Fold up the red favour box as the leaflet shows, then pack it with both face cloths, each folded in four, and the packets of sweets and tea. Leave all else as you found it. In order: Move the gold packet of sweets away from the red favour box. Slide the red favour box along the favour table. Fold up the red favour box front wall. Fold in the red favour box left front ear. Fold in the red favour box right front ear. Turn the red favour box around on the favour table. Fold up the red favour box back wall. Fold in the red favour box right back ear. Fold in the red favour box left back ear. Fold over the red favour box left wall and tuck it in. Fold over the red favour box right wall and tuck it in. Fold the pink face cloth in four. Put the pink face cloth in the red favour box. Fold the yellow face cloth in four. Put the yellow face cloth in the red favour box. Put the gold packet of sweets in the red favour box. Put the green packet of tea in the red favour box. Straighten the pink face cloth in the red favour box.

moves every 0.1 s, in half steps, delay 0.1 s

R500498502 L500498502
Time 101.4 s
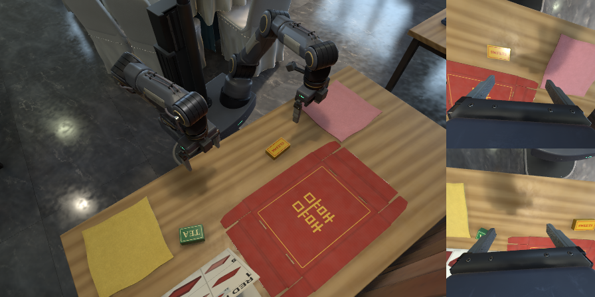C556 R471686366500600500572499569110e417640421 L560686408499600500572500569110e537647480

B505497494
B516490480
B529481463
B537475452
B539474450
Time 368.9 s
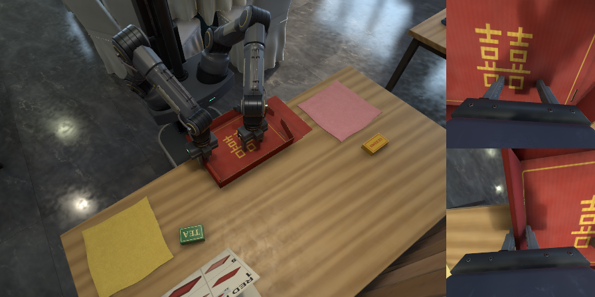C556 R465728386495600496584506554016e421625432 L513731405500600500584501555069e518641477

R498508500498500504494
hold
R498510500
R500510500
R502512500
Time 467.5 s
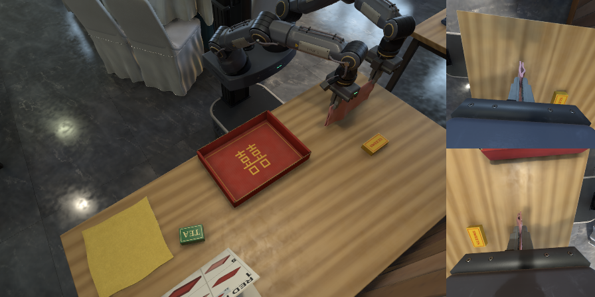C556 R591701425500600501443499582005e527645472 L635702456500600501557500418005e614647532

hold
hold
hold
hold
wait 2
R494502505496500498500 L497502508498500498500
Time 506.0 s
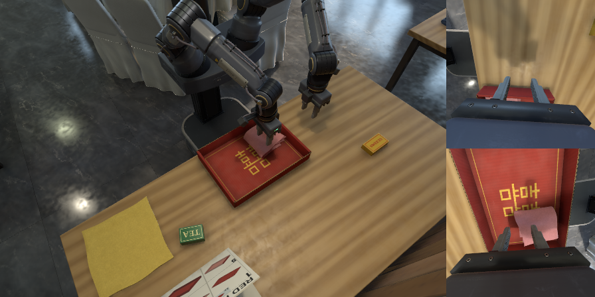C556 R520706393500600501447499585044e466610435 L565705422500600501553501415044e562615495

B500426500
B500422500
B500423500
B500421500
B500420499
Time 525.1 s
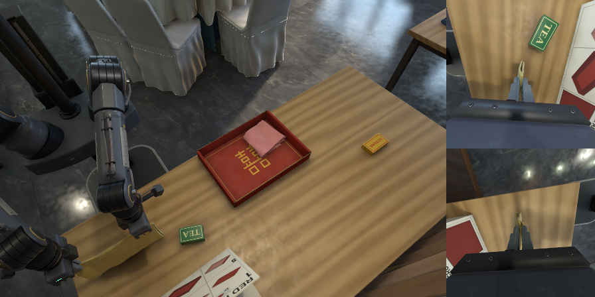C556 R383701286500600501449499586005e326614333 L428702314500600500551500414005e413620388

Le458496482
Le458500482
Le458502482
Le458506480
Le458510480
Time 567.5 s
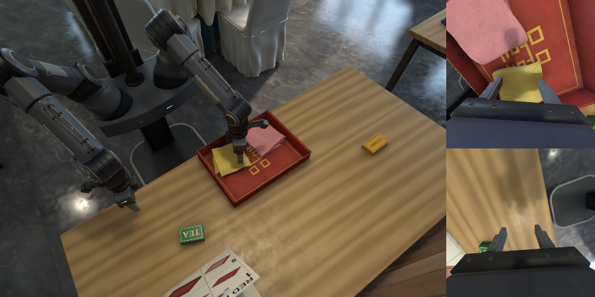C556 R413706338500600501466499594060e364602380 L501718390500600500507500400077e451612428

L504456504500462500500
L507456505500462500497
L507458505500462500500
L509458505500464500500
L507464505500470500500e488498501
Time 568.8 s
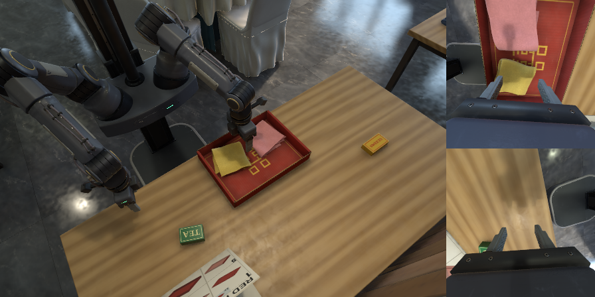C556 R413706338500600501466499594060e364602380 L503703391500600501552500415076e445608430

hold
R496498502 B501502500
R494500503 B502503500
R492498503 B502503500
R490498501 B503503500
R486498501 B503505500
R486500501 B504506500
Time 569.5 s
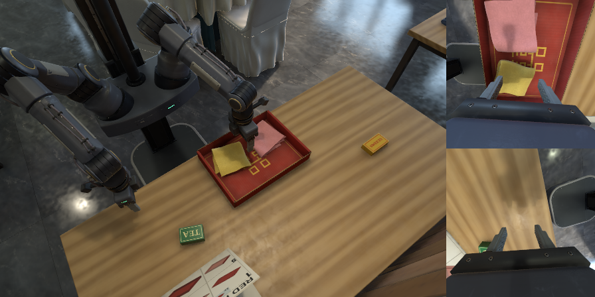C556 R413706338500600501466499594060e364601380 L504703391500600501552500415076e447608430

R486498503 B504506500
R484498503 B505506500
R480498502 B505507500
R480498502 B506508500
R478498502 B506509500
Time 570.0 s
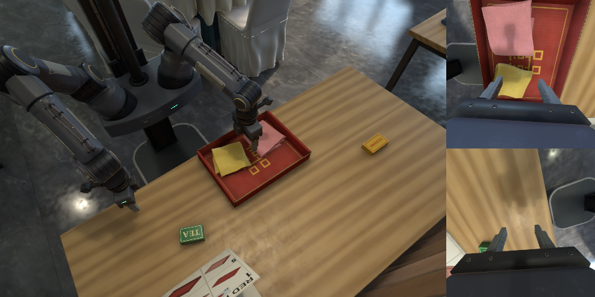C556 R413706338500600501466499594060e366601381 L508703390500600501552500415076e450608430

R478500502 B507510501
R476498502 B507510501
R476498502 B507510500
R472498503 B507511500
R470498505 B508512500
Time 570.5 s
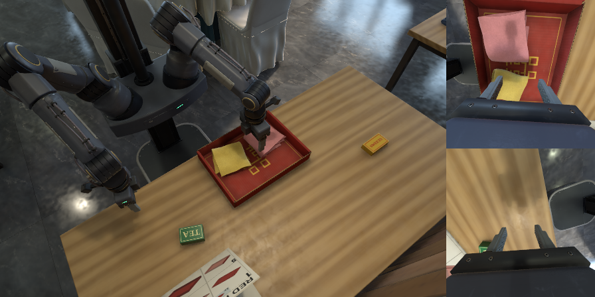C556 R413706338501600501466499594060e368599382 L515703391500600501552500415076e457608430

R470498503 B509513500
R470498501 B509513500
R468498503 B509513500
R468498503 B509513500
R464498503 B510514500
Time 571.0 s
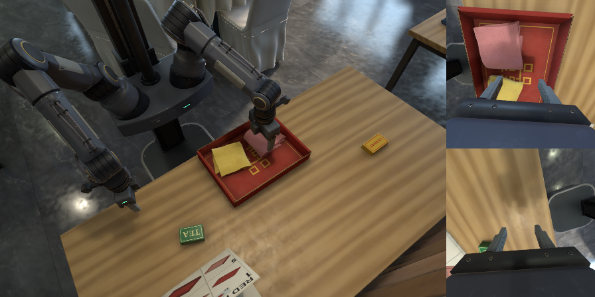C556 R413706338500600501466499594060e372598384 L522703391500600501552500415076e464608430

R466498503 B510514501
R466498503 B510514501
R464498501 B510515500
R464498503 B510515500
R464498503 B511515500
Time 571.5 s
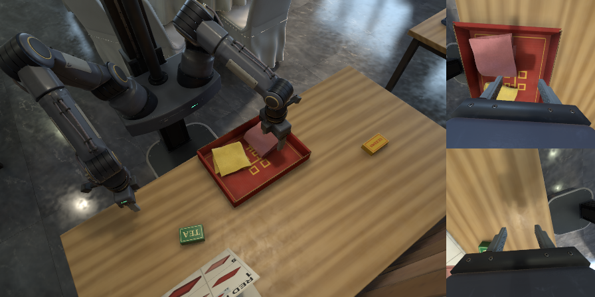C556 R413706338501600501465499594060e376597386 L531703391500600501552500415076e473608430

R464498501 B511515500
R462500501 B511515500
R464498503 B510515501
R464498503 L500498502 B510515501
R462498501 B511515500
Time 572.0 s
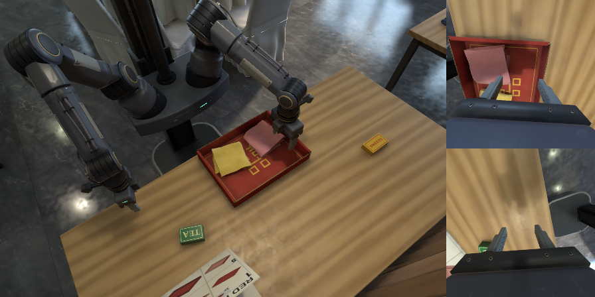C556 R413706338501600501465499594060e381595388 L541703391500600501552500415076e483608430

R462498501 B511515500
R464498501 B511515500
R464498503 B510515500
R466498503 B510515500
R466498503 B510514501
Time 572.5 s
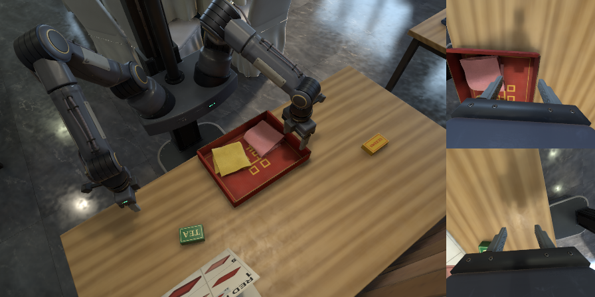C556 R413706338500600501465499594060e387595390 L550703391500600501552500415076e492609430

R466498503 B510514501
R466498503 B509514500
R466498503 B509514500
R470498503 B509513500
R470498501 B509512500
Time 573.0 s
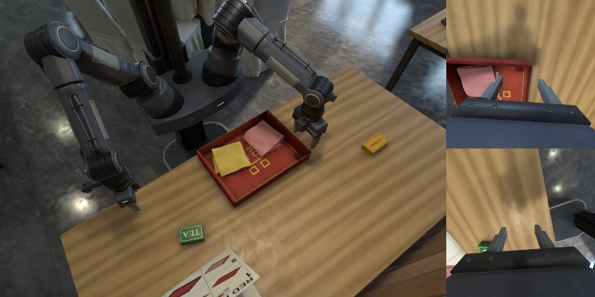C556 R414706338500600501465499594060e393594393 L559703391500600501552500415076e501608430

R472498501 B508512500
R472498503 B508511500
R474498504 B508511500
R476498502 B507510500
R476498502 B507510500
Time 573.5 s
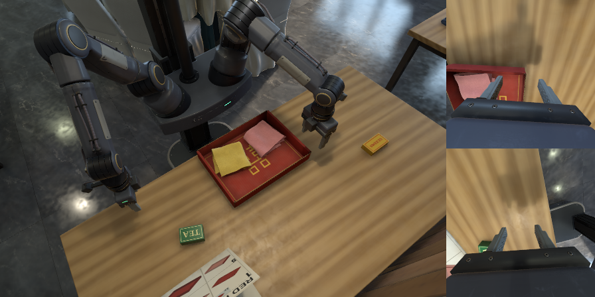C556 R414706338501600501465499594060e398594394 L566703391500600501552500415076e508608430

R478498502 B506509500
R480498502 B506508500
R480498504 B505508501
R482498504 B505507501
R486498503 B505507500
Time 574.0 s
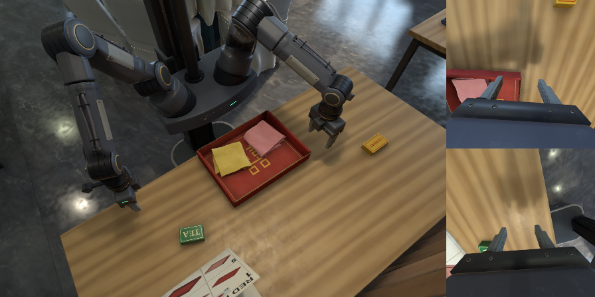C556 R414706338501600501465499594060e402594395 L572703391500600501552500415076e514609430

R486498501 B504506500
R488498501 B503505500
R490498503 B503504500
R492498503 B503503500
R494498503 B502502500
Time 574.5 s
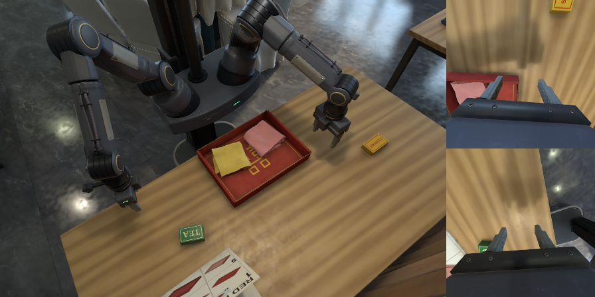C556 R414706338500600501465499594060e405594395 L575703391500600501553500415076e517609430

B501502500
R496498502
hold
hold
hold
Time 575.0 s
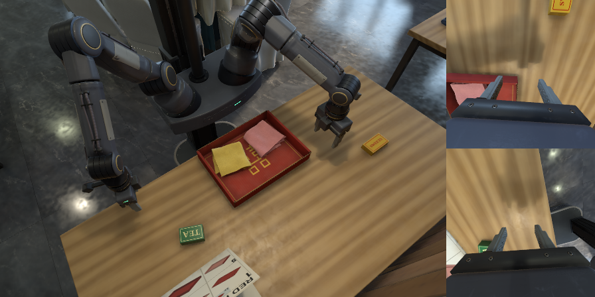C556 R414706338500600501465499594060e406594395 L577703391500600501552500415076e518609430

hold
R516500495500502500505 L519502506
R533502487500504500500 L537508511500498500500
R550504479500504500500 L559512513
R560506475500506500503 L570514514500498500500
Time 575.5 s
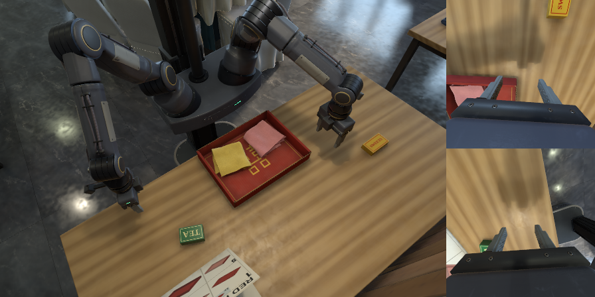C556 R417706337501600501466499594065e407594394 L580703392500600501553500415076e521609430

R564508470498506500500 L576514517e555528491
R564510472498506500504 L574514521498498500500e554528493
R564512474500506500500 L574514521498496500500
R568512474500508500503 L576514519
R566510474500508500500 L574516515500498500500
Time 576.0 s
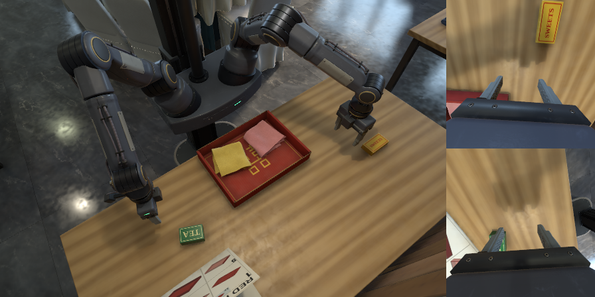C556 R432709329500600501471499596072e413598385 L598707395500600500555500416076e535616428

R560510473498506500500 L571518512500498500500
R554512475498506500500 L567520512
R552516477500506500500 L563522510500498498500
R548518480500504500500 L555524509e542544500
R546522480500504500504 L551528509e542548500
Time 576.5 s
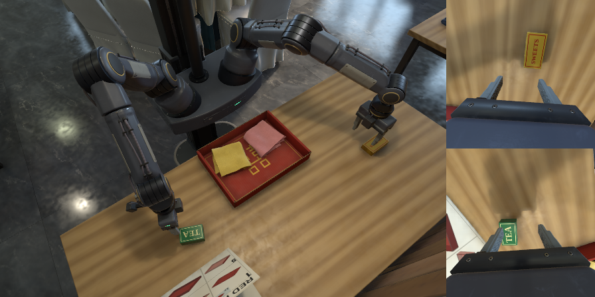C556 R448713322500600501477499597075e421604377 L616712398500600501556501417076e550625429

R544522480 L551528509
R539520482498504498500 L547526508
R531516485 L539522507
R521512488500502500497 L529516507
R510504495 L514506505
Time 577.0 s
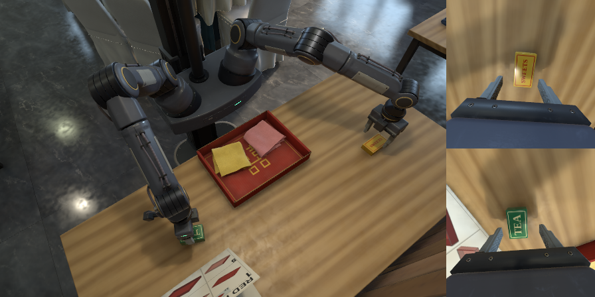C556 R458718317500600500480500598079e428610371 L629719400500600501556501417076e561636431

R504500500
R500498502
hold
hold
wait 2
R496506500500502500503 L500506502500500500503
